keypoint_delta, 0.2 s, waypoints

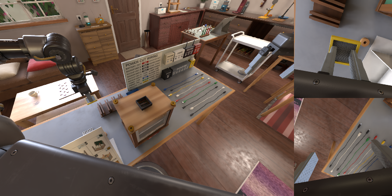R 449 220 309, 0 100 0, -98 0 21, 110. L -338 446 372, -2 100 -5, 61 -3 -79, 27. Base. Head 12 50. Camera 1453, 0 77 64, 100 0 0

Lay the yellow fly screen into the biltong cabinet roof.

R500500500 L604444496508501499500501505 B500500500
